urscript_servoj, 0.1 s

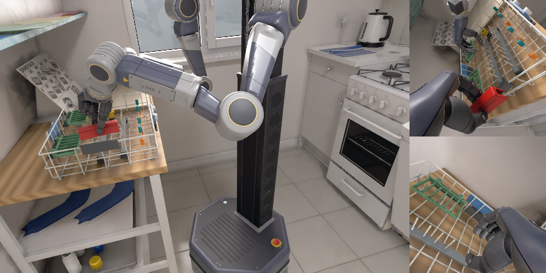R joints 11 -5 6 120 -4 -68 6, 433 -320 951, 16 -7 -99, 91 -38 17, 36, tips 15 21 124, 21 72 125, 4 72 125, -12 73 122, -27 75 110. L joints 14 51 -56 82 67 -73 -61, 504 -60 1015, 31 -12 -94, 21 98 -5, 15, tips 15 -31 124, 24 -60 126, 7 -61 125, -10 -43 56, -22 -41 51. Torso joints 668. Base. Camera 648 627 1328, -52 -69 -50, -78 62 -6
servoj([0.1993, -0.0822, 0.1037, 2.0902, -0.0685, -1.1920, 0.0978]) # right
rq_move(158) # right
set_thumb([0.015, 0.021, 0.124]) # right
set_index([0.021, 0.072, 0.125]) # right
set_middle([0.004, 0.072, 0.125]) # right
set_ring([-0.012, 0.073, 0.122]) # right
set_little([-0.027, 0.075, 0.110]) # right
servoj([0.2511, 0.8940, -0.9710, 1.4376, 1.1648, -1.2808, -1.0568]) # left
rq_move(216) # left
set_thumb([0.015, -0.031, 0.124]) # left
set_index([0.024, -0.060, 0.126]) # left
set_middle([0.007, -0.061, 0.125]) # left
set_ring([-0.010, -0.043, 0.056]) # left
set_little([-0.022, -0.041, 0.051]) # left
set_torso([0.668])
set_base([0.000, 0.000, 0.0000])

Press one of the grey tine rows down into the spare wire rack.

servoj([0.1997, -0.0824, 0.1042, 2.0904, -0.0671, -1.1921, 0.0971]) # right
set_middle([0.004, 0.073, 0.126]) # right
set_little([-0.027, 0.074, 0.110]) # right
servoj([0.1323, 0.9293, -0.9608, 1.3008, 1.2209, -1.2507, -1.1589]) # left
rq_move(255) # left
set_thumb([0.018, -0.053, 0.116]) # left
set_index([0.022, -0.047, 0.121]) # left
set_middle([0.006, -0.053, 0.122]) # left
set_little([-0.021, -0.041, 0.052]) # left
set_base([0.000, 0.000, 0.0001])
